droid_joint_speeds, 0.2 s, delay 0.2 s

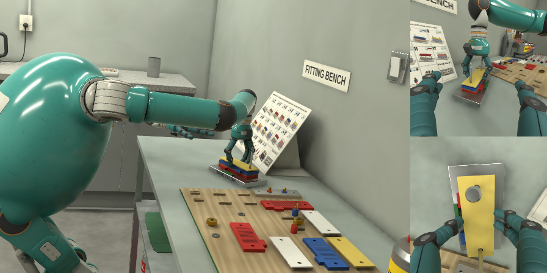R joints 104 42 -63 64 82 -93 39, 635 -130 61, 0 2 -100, 100 8 0, 51, tips 0 -34 145, 12 34 147, -12 34 147. L joints 71 65 -59 109 14 7 145, 559 19 129, 42 -90 -8, -91 -42 0, 126, tips 0 75 145, 12 -74 147, -12 -74 147. Torso joints 374. Base. Camera -479 -1547 583, 54 80 -24, 84 -53 11

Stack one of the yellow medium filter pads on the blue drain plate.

[-0.01, 0.00, 0.00, 0.00, -0.01, 0.01, 0.00, 0.71, 0.000, -0.035, 0.007, 0.000, 0.030, 0.004, 0.000, 0.028, 0.003, 0.00, 0.00, 0.00, 0.00, 0.00, 0.00, 0.00, 0.00, 0.000, 0.000, 0.000, 0.000, 0.000, 0.000, 0.000, 0.000, 0.000, 0.000, 0.000, 0.000, 0.00]
